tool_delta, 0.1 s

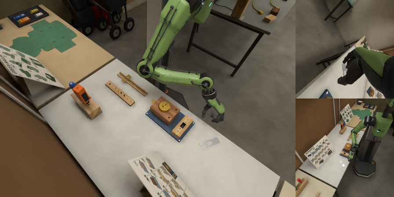R 334 724 345, -19 92 -34, 90 2 -44, 45, tips 15 14 126, 23 82 127, 6 66 120, -10 40 66. Base. Camera 806, 0 84 54, 100 -1 0

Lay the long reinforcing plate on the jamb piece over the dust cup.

R500500500500500500522t500474497i494520498m500477460r500500500 B500500500
